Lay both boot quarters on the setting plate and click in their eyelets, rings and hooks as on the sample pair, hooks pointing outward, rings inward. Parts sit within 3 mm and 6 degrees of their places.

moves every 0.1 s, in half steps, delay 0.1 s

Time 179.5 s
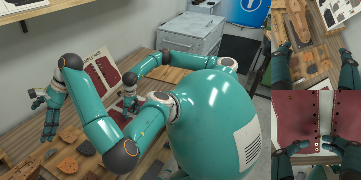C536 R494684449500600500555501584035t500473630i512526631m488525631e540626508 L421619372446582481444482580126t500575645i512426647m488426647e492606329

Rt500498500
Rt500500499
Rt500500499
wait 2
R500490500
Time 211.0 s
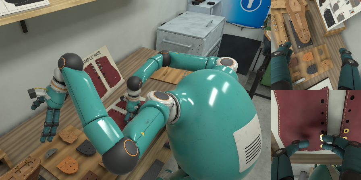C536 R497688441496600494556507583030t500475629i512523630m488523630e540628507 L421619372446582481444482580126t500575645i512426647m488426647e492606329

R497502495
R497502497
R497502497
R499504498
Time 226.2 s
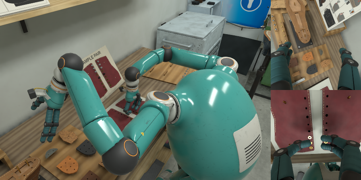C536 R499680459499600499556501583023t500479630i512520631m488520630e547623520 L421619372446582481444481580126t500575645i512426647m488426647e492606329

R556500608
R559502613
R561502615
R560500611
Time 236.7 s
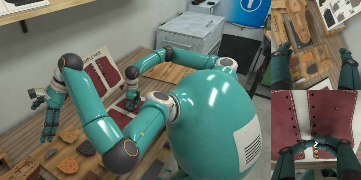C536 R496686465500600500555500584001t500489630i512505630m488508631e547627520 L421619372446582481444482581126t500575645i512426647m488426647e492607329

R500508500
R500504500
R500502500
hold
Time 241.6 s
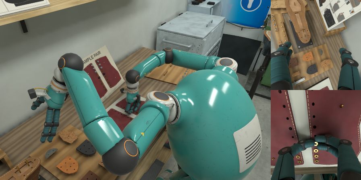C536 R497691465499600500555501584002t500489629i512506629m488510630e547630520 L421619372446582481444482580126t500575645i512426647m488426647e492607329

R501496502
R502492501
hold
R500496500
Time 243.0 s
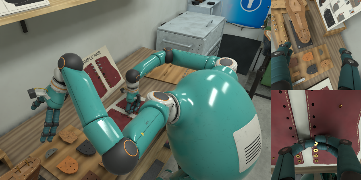C536 R497690465500600500555500584002t500488630i512506629m488509631e547630520 L421619372446582481444481580126t500575645i512426647m488426647e492607329

Rt500496500i500504500m500504500
Rt500495500i500505500m500505500
Rt500493500i500508501m500506500
Rt500493500i500507501
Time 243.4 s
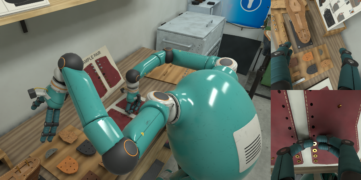C536 R497690465500600500555500584009t500485629i512510629m488513631e547630520 L421619372446582481444482581126t500575645i512426647m488426647e492607329

Rt500493500m500504500
Ri500503501
R499498498t500499500
R498494499t500502500
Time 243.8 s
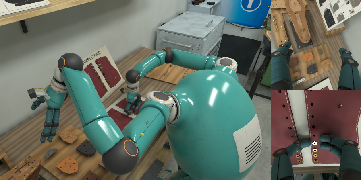C536 R497690465500600500555500584021t500479629i512516630m488517630e547630520 L421619372446582481444481580126t500575645i512426647m488426647e492607329

R500488500t500503500m500499500
R500474500
R501462498t500498500i500503500m500502500
R510462493m500503500
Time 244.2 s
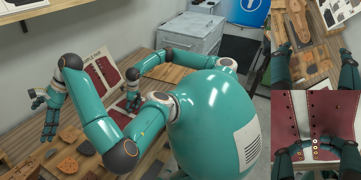C536 R497686465499600500555500584018t500481629i512517631m488517630e547628520 L421619372446582481444482580126t500575645i512426647m488426647e492607329

R520474487i500503500
R521498485
R518518487
R510524493
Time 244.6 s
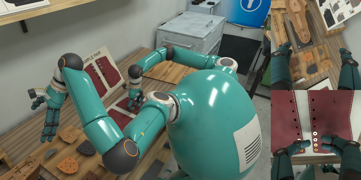C536 R501683462499600500555500584024t500479629i512520631m488520630e547625520 L421619372446582481444481580126t500575645i512426647m488426647e492607329

R503520497
R500514500
R500508500
R500504500
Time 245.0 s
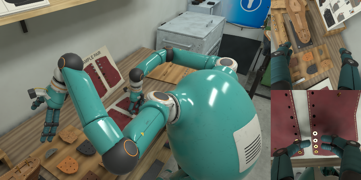C536 R501686461500600500555500584024t500479629i512520631m488520630e547627520 L421619372446582481444481580126t500575645i512426647m488426647e492607329

hold
R500502500
hold
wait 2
R500504500t500502500i500499500
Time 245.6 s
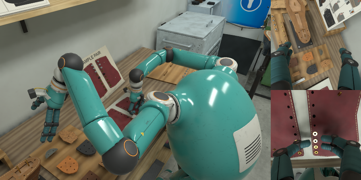C536 R501687461500600500555500584024t500479629i512520631m488520630e547628520 L421619372446582481444482580126t500575645i512426647m488426647e492607329

R501510498t500504499i500498499m500498499
R501512498t500504500i500496500m500497500
R501510498t500501500i500499500m500499500
R500506500t500502499i500498499m500498499
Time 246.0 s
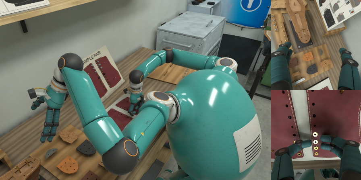C536 R501689461500600500555500584018t500482629i512518630m488518630e547629520 L421619372446582481444482580126t500575645i512426647m488426647e492607329

R500504500t500499500i500499500m500500501
Rt500501500i500498500m500498500
Rt500501501m500498501
Rt500501500m500499500
Rt500499500
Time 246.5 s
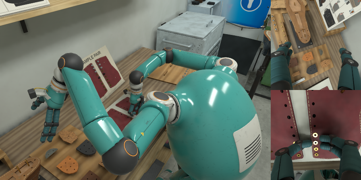C536 R501690461500600500555500584016t500483629i512516630m488516631e547629520 L421619372446582481444482580126t500575645i512426647m488426647e492607329

Rt500500501m500499500
hold
Rt500500501m500499500
Rt500502499i500498500m500498500
Rt500504499i500497500m500497500
Rt500505500i500495500m500495500
Rt500504500i500495500m500495500
Rt500503500i500495500m500495500
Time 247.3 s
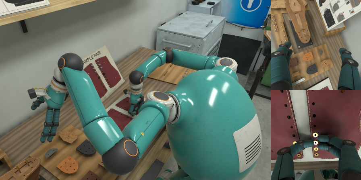C536 R501689461500600500555500584008t500487629i512512630m488512631e547629520 L421619372446582481444482580126t500575645i512426647m488426647e492607329

Rt500503500i500495500m500495500
Rt500503500i500495500m500495500
R500502500t500499499i500498500m500499499
R500506500t500501498i500500499m500498498
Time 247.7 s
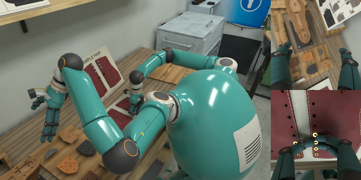C536 R501689461500600500555500584002t500488630i512506630m488510632e547629520 L421619372446582481444481580126t500575645i512426647m488426647e492607329

R500510500t500503498i500500499m500497498
R500512500
R500516500i500499500
R500516500m500496499
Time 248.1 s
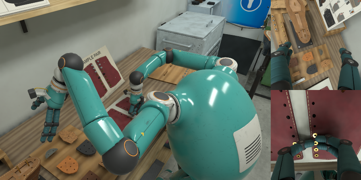C536 R501690461499600500555501583003t500488629i512506628m488510630e547630520 L422619372446582481444481580126t500575645i512426647m488426647e492606329

hold
Ri500500502
hold
R500508500
R500502500
R500496500
R500494500i500499500m500496498
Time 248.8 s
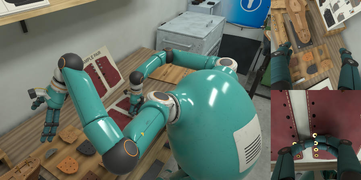C536 R502690461500600500555500584002t500488630i512506629m488509631e547630520 L421619372446582481444482581126t500575645i512426647m488426647e492607329

R500494500t500504498
Rm500495497
R498498499
hold
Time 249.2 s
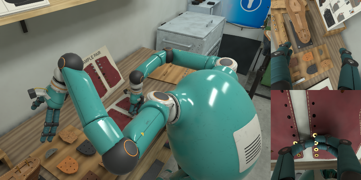C536 R501689461500600500555500584002t500488630i512505629m488510632e547629520 L421619372446582481444481580126t500575645i512426647m488426647e492607329

hold
R500502500
R501504498
R500504500
R500504500t500503498m500496498
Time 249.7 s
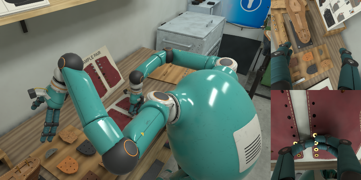C536 R501690461500600500555500584002t500489630i512505629m488510632e547629520 L421619372446582481444481580126t500575645i512426647m488426647e492607329

Rt500501499m500499499
Rt500499500i500501500m500501500
Rt500497500i500503500m500502500
Rt500496500i500504500m500504500
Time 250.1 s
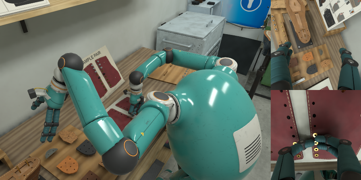C536 R501690461500600500555500584002t500488630i512506629m488510631e547630520 L421619372446582481444481580126t500575645i512426647m488426647e492607329

Rt500495500i500505500m500505500
Rt500495500i500508501m500506500
Ri500508501
Ri500506501
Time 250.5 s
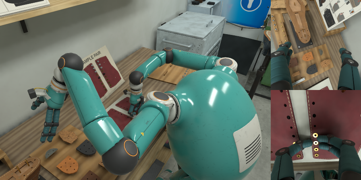C536 R501690461500600500555500584014t500483630i512512629m488515631e547630520 L421619372446582481444482580126t500575645i512426647m488426647e492607329

hold
hold
R502494501m500500499
R502486501
R500472500t500501499
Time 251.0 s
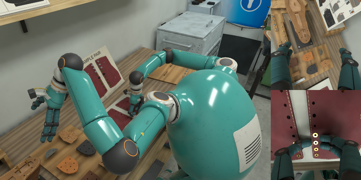C536 R502690461500600500555500584018t500481630i512517630m488517631e547629520 L421619372446582481444482580126t500575645i512426647m488426647e492607329

R501462502t500498499i500503500m500503500
R506462514
R516468530
R530480554
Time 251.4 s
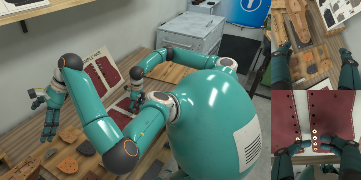C536 R502683462500600500555500584021t500480629i512518630m488519631e548625522 L421619372446582481444481580126t500575645i512426647m488426647e492607329

R542490577
R552498594
R556500601
R558500604
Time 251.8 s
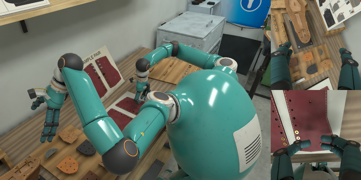C536 R512680480499600500555501584023t500479629i512520630m488520631e565625539 L421619372446582481444481581126t500575645i512426647m488426647e492607329

R559500604
R559502606e606494558
R559502604
R560500603
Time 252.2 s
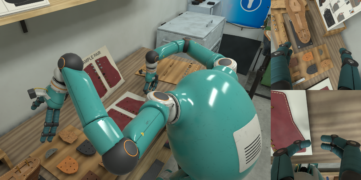C536 R525680503499600500555501584023t500479629i512520630m488520631e587624551 L421619372446582481444481581126t500575645i512426647m488426647e492607329

R561500601
R567498598
R575500592
R581500588
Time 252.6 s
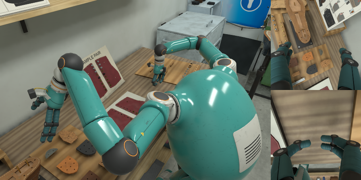C536 R538680522499600500555501584023t500479629i512520630m488520631e605624555 L421619372446582481444481581126t500575645i512426647m488426647e492607329

R586500583e614480493
R595500575e613474483
R601500569e616472473
R606500560
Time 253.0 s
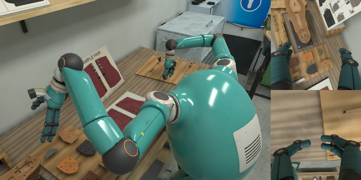C536 R557680540499600500555501584023t500479629i512520630m488520631e630620554 L421619372446582481444481581126t500575645i512426647m488426647e492607329

R608500552
R607498547
R609500548
R594510542
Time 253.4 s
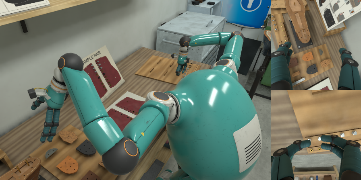C536 R580680552499600500555501584023t500479629i512520630m488520631e654613543 L421619372446582481444481581126t500575645i512426647m488426647e492606329

R575520534
R552528523
R532530513
R515528506
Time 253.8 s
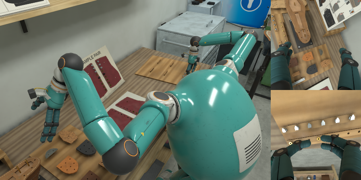C536 R598684560499600500555501584023t500479629i512520630m488520631e666608534 L421619372446582481444481580126t500575645i512426647m488426647e492606329

R503522503
R498514499
R498506499
R500502500
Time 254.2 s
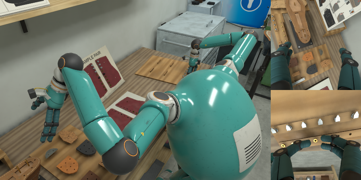C536 R599688560500600500555500584023t500479629i512520630m488520631e665608534 L421619372446582481444482580126t500575645i512426647m488426647e492606329

R500502500
hold
hold
hold
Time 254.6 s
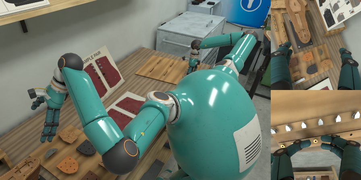C536 R599689560500600500555500584023t500479629i512520630m488520631e665608534 L421619372446582481444482581126t500575645i512426647m488426647e492606329

R500506500t500502500m500499500
R501512498t500504499i500498499m500498499
R501516498t500504500i500497500m500497500
R500514500t500501500i500499500m500499500
R500510500t500502500i500499500m500498500
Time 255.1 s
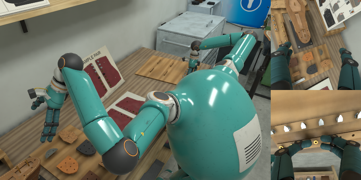C536 R599691560500600500555500584019t500482629i512518630m488518630e665609535 L421619372446582481444482581126t500575645i512426647m488426647e492606329

Rt500499500m500499500
Rt500501499i500498499m500498499
Rt500499500i500500501m500499500
Rt500501500i500499500m500498500
Rt500500501i500499501m500499501
